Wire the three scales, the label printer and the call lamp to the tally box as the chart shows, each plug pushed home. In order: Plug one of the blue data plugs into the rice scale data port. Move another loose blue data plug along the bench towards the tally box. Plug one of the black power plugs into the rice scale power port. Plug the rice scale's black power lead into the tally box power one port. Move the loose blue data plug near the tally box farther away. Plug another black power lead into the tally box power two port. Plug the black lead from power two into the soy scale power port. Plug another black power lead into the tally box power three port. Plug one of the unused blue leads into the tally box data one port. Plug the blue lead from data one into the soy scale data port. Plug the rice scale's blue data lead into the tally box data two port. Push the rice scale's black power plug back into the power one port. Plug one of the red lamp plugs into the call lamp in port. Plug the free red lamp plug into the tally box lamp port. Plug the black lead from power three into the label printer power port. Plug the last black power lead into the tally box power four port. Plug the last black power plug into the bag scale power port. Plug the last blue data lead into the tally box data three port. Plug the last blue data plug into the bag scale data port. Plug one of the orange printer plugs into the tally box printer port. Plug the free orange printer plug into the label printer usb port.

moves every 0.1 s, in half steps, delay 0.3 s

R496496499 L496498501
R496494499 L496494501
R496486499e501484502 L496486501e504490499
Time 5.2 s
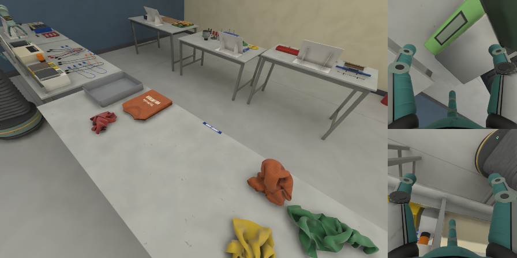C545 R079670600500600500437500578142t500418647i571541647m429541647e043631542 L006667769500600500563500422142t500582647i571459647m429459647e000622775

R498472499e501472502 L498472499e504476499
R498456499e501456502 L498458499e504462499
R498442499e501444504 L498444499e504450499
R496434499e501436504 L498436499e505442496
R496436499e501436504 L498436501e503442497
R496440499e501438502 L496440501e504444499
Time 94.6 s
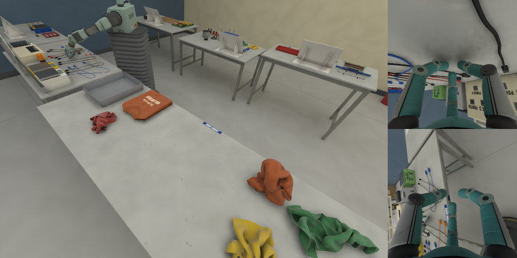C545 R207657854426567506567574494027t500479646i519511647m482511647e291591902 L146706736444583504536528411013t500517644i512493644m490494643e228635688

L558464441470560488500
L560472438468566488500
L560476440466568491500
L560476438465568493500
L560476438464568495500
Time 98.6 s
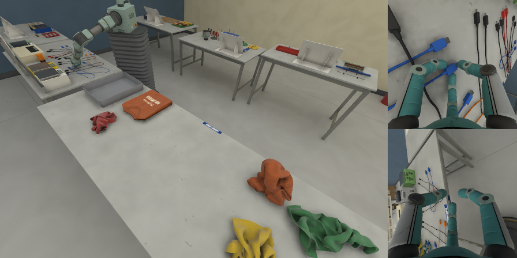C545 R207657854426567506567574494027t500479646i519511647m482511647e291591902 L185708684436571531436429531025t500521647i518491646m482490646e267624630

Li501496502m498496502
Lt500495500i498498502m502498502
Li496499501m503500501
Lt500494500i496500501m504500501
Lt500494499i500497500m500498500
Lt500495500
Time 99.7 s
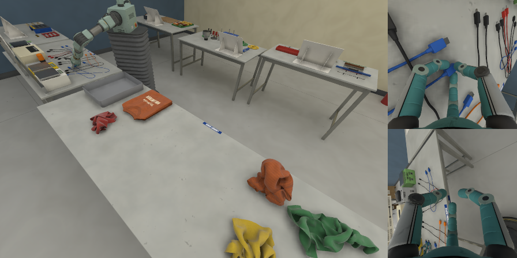C545 R207657854426567506567574494027t500479646i519511647m482511647e291591902 L184709685436571531436429531014t500511647i516494645m484494646e266625631

L504500499t500484490i479510487m521510487
L506486498t500487493
L507470496i481508489
L511456493t500490494i481508489m521508488
L512448492t500492496i481506490m522509487
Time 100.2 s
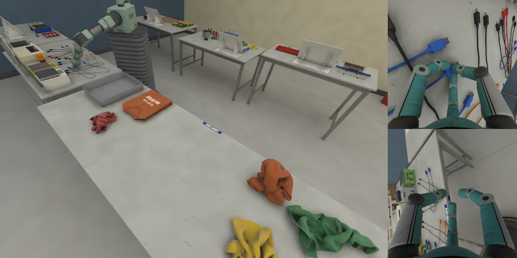C545 R207657854426567506567574494027t500479646i519511647m482511647e291591902 L184709685436571531436429531009t500507644i514495645m486495645e266625631

L511460493t500493496
hold
Li480505489
hold
Lm522509486
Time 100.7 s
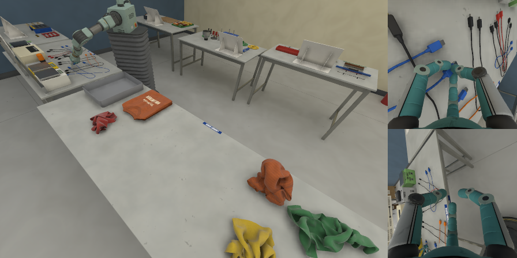C545 R207657854426567506567574494027t500479646i519511647m482511647e291591902 L186702684436571530436429531006t500505643i513496644m486495645e268620629

Li479505489
L498492507500498500500m523509486
L489482520500494500500i479504488
L476476542500490500500t500494496
L463472562501484502500
L450476582501480502500t500494497m523508486
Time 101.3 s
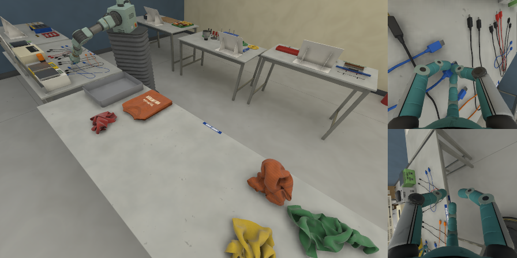C545 R207657854426567506567574494027t500479646i519511647m482511647e291591902 L186701684436571530436430531006t500505643i513496644m486495645e268619628

L440482599501476504500i478504488
L433492613501474504500i478503488m524508485
L430500623499472504500
L428506630499470504500t500495497m523507486
L427510634499470504500
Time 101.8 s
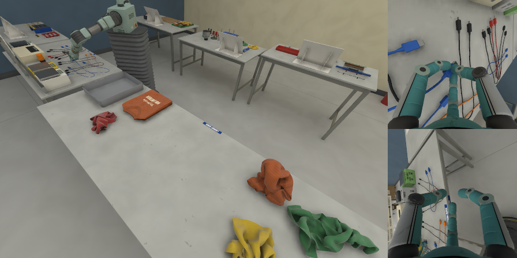C545 R207657854426567506567574494027t500479646i519511647m482511647e291591902 L178697695433570524434429524006t500505643i513496644m486495645e259622635

L426518630501470504500i478503488
L423524622501470504500t500496498m524507486
L425532603501476504500
L430538579
L441538551
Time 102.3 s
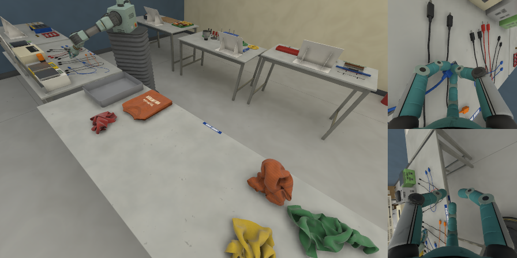C545 R207657854426567506567574494027t500479646i519511647m482511647e291591902 L163699720428569510432427511006t500504643i513495644m486494645e240633658

L455536527499498502500t500497498i478502488
L472526510m524507485
L486516502
Lt500497499m524506485
L499500498
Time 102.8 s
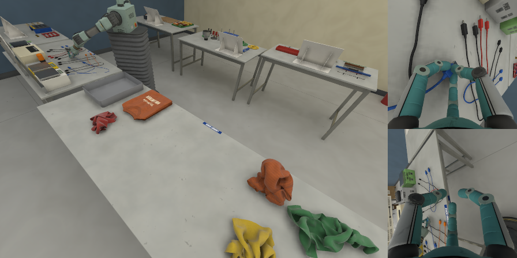C545 R207657854426567506567574494027t500479646i519511647m482511647e292591902 L149706736426568503432426503006t500504643i513495644m486495645e232640681

Lt499498499
hold
Lm525506485
Li477502488
Lt500499500i488503494m514504493
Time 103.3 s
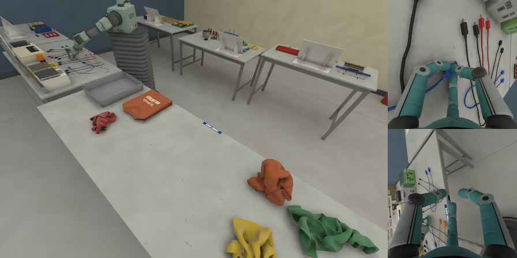C545 R207657854426567506567574494027t500479646i519511647m482511647e292591902 L147708736426567502433426504006t500505644i513495644m486494645e232641684

Lt500499500i499500500m502500500
Lt500501500i501499500m499499500
Lt500503500i502498500m498499500
Lt500504500i502498499m497498499
Lt500511501i504496500m496497500
